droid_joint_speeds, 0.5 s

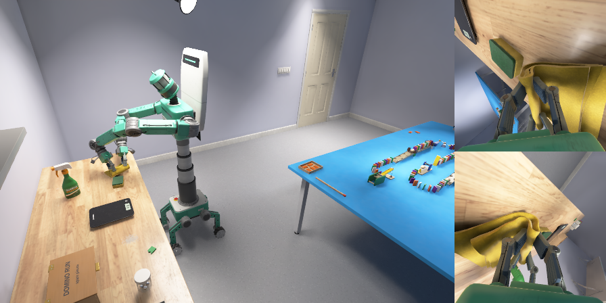R joints 81 19 82 99 -101 -32 66, 477 108 206, 11 75 -66, -32 65 69, 8. L joints 102 -11 38 51 -57 -100 -109, 554 144 206, -29 62 -73, 32 -66 -68, 9. Torso joints 366. Base. Camera 549 1779 1103, -42 -78 -46, -88 47 0

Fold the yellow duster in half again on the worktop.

[0.00, 0.00, 0.00, 0.00, 0.00, 0.00, 0.00, 0.96, -0.01, -0.01, -0.01, -0.02, 0.00, -0.02, -0.01, 0.96, 0.000, 0.000, 0.000, 0.000]
